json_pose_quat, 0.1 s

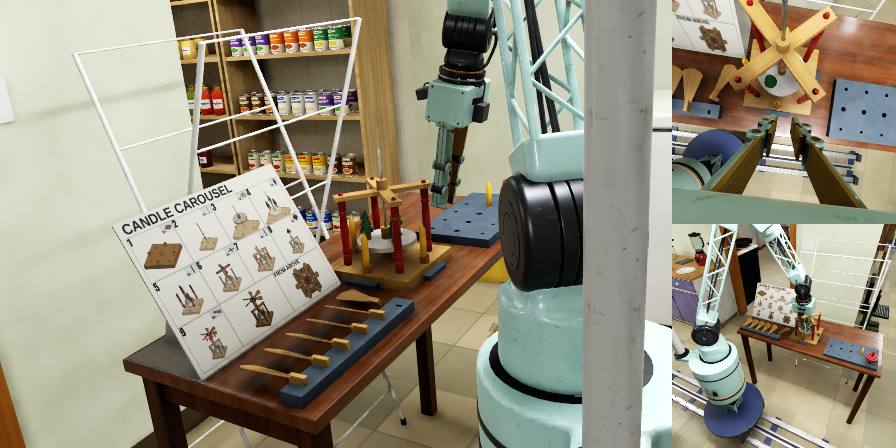R 303 -528 175, 21 -5 -98, -22 -98 1, 28. Base. Camera -14 801 579, 37 -87 -31, -93 -36 -11
{"arm": {"position": [0.303, -0.528, 0.175], "rotation": [0.015, 0.988, -0.110, 0.107], "gripper": 0.028}, "base": [0.000, 0.000, 0.000]}

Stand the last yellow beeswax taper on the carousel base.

{"arm": {"position": [0.280, -0.567, 0.190], "rotation": [0.012, 0.989, -0.110, 0.102]}}
